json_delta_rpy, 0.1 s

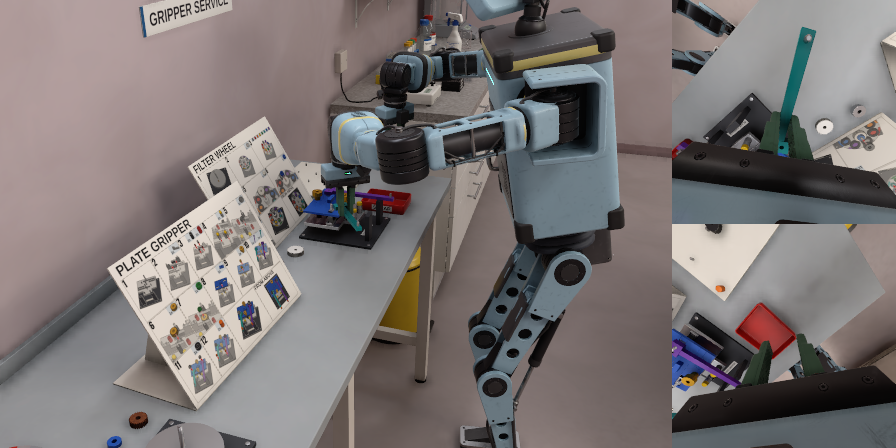R 346 -267 170, 0 0 -100, -74 -68 0, 35. L 459 111 131, 0 1 -100, 92 39 0, 13. Base. Camera 337 1596 828, 9 -89 -44, -100 -9 -1

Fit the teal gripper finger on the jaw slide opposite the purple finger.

{"left": {"position": {"x": -1.4, "y": -8.3, "z": 0.3}, "rotation": {"roll": -0.2, "pitch": -0.3, "yaw": 8.6}, "grip": 0.00}}
